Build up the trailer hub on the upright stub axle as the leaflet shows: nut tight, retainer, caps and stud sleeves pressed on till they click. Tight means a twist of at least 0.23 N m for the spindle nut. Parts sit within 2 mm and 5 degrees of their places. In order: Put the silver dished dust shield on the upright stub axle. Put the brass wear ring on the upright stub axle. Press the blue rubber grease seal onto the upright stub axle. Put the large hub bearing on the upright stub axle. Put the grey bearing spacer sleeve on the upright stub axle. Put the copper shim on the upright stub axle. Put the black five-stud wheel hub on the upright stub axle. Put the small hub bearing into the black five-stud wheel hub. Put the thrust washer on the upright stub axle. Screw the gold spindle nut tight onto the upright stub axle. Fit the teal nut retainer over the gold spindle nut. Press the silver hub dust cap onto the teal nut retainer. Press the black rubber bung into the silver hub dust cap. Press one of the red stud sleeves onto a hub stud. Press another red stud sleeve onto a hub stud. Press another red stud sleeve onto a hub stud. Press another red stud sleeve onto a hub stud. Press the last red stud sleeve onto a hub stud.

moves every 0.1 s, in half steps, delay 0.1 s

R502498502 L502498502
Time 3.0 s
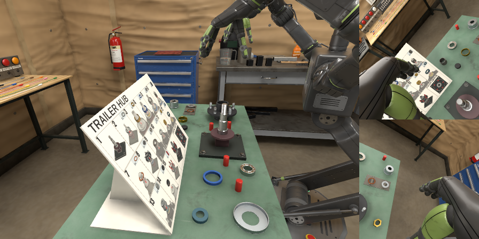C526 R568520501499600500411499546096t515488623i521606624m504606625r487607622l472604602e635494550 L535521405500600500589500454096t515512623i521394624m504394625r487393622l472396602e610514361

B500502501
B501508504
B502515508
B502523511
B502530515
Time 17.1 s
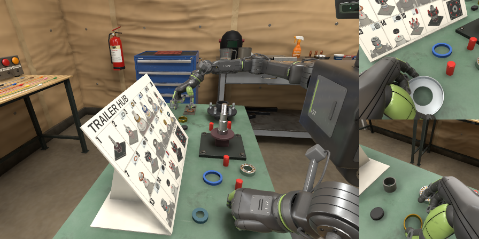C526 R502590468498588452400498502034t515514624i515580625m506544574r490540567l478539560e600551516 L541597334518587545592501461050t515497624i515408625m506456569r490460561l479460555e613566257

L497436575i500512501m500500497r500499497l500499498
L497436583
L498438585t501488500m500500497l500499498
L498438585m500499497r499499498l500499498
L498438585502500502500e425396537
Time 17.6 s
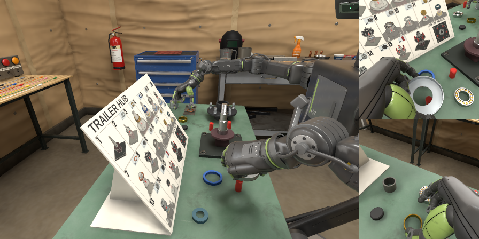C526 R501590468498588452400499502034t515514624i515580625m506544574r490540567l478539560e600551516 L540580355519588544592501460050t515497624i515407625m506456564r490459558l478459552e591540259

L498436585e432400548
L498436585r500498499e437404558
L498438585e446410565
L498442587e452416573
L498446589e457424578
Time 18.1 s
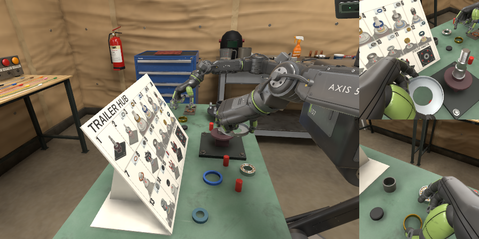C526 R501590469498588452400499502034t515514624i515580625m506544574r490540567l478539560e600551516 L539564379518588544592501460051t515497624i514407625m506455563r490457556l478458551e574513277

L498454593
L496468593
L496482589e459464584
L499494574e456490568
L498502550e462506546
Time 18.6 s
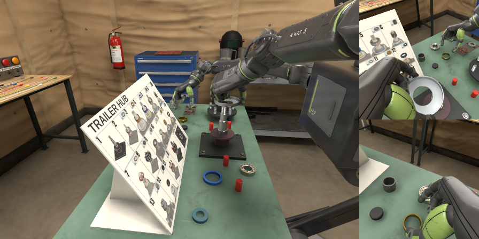C526 R502590469498587452400498502034t515514624i515580625m506544574r490540567l478539560e600551516 L538556405519588544592501460051t515497624i514407625m506455563r490457556l478458551e563500300

L498502526e470516523
L501500508
hold
hold
hold
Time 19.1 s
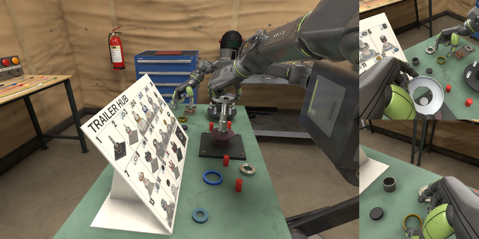C526 R502590469498587452400498502034t515514624i515580625m506544574r490540567l478539560e600551516 L538556411518587545592501460051t515497624i514407625m506455563r490457556l478458551e559502303

hold
hold
L502498496
L504498496
L504498496
hold
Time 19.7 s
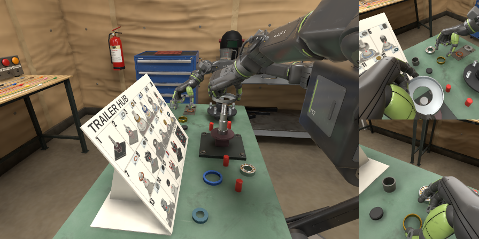C526 R502590469498587452400498502034t515514624i515580625m506544574r490540567l478539560e600551516 L538557410518587545592501460051t515497624i514407625m506455563r490457556l478458551e559502303

hold
L504516496504500498500
L506536495508500497500
L504556496
L504572496e468538507
L504580498
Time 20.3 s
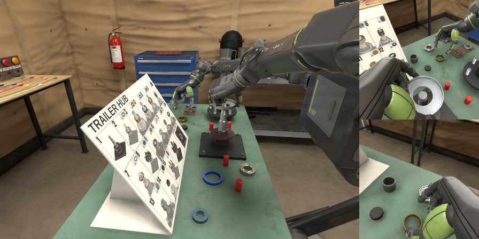C526 R502590469498587452400498502034t515514624i515580625m506544574r490540567l478539560e600551516 L539566410519586548592502460051t515497624i514407625m506455563r490457556l478458551e555508302

L502580498
L502566498
L502548498
L504524498
hold
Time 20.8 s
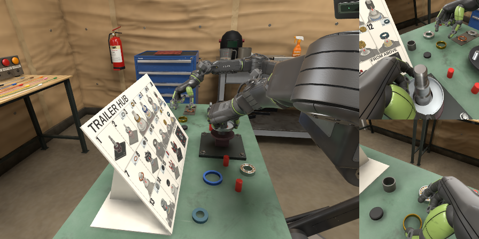C526 R501590469498587452400499502034t515514624i515580625m506544574r490540567l478539560e600551516 L539584410520586548592501460051t515497624i514407625m506455563r490457556l478458551e548518304

hold
hold
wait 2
L500496498
hold
hold
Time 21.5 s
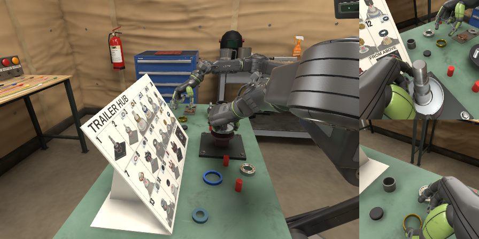C526 R501590469498587452400498502034t515514624i515580625m506544574r490540567l478539560e600551516 L539584410519586548592502460051t515497624i514407625m506455563r490457556l478458551e548518304

hold
L502500498
L502504498
L502506498
L502508498
L502508498
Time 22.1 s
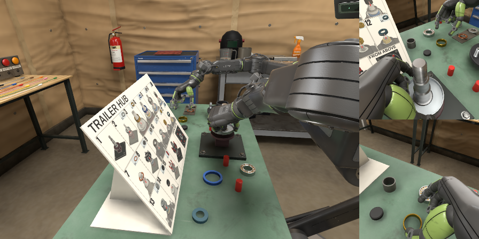C526 R502590469498587452400498502034t515514624i515580625m506544574r490540567l478539560e600551516 L539586410519586548592502460051t515498624i514408625m506455563r490457556l478458551e547520305

L502506498e496514498
L502506498e496514498
L502508498e496508500
L502506498e496508500
L502506498e496510500
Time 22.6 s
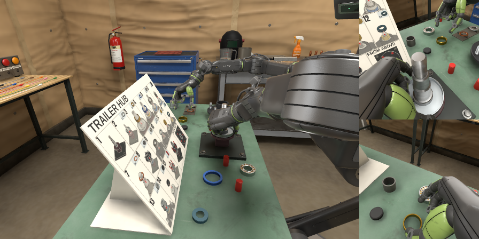C526 R501590469498587452400498502034t515514624i515580625m506544574r490540567l478539560e600551516 L539588410519586548592502460051t515498624i514408625m506455563r490457556l478458551e546522305

L502504498e496508500
hold
L502498498
hold
hold
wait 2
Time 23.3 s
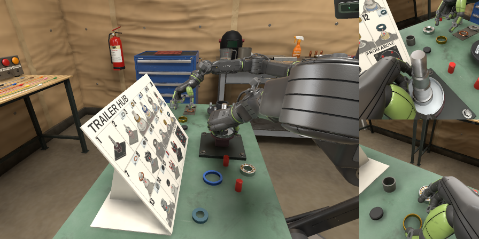C526 R502590469498587452400498502034t515514624i515580625m506544574r490540567l478539560e600551516 L539589410519586548592502460051t516497624i515408625m506455563r490457556l478458551e546523305

hold
R502514496 L502498498t500492501i500508501
R502532496 L502496498t500498500i500502500
R500544496 L502496498t500502500i500499500
R500546496 L502494498t500504500i500497500
R502540496 L502484498t500504500i500496500
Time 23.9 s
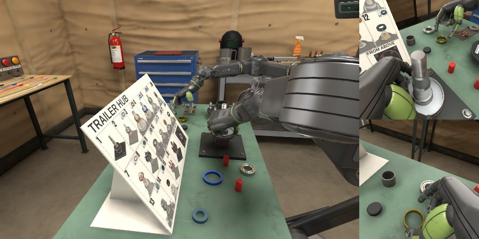C526 R501599468498587452400499501034t515514624i515580625m506544574r490540567l478539560e600554516 L539588410519586548592501460055t516500624i514405625m506455563r490457556l478458551e546523305

R502526496 L502474498t500504500m500500501
R502512498 L502472498t500502500i501500500m500501505r500501502l500501501
L502472498m500500506r500502506l501502505
L502482498m500500506r500502504l500502504
Lt499499500m500500506r500501506l500500504
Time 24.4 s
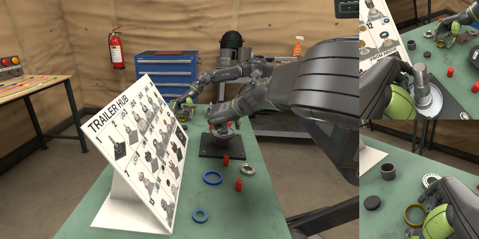C526 R501603468498587451400498501034t515514624i515580625m506544574r490540567l478539560e600556515 L539582410519586548592502460059t516504624i515404625m506456569r490459560l478460555e549517304

Lm500501505r500501505l500501504
Lr500501505l501501504
Lr500500502
Lm500500501r500500501
R502496496
hold
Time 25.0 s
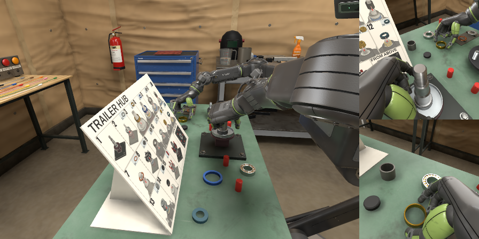C526 R501603468498587451400498502034t515514624i515580625m506544574r490540567l478539560e600556515 L539582410519586548592502460057t515503624i515404625m506457574r490460566l479461559e549518304

hold
hold
Rt500505500i500495500 L494498476500504500500t500494500i500505500
L486498453500508500500
Rt500505500i500495500 L478496432498512500500t500495500i500505500
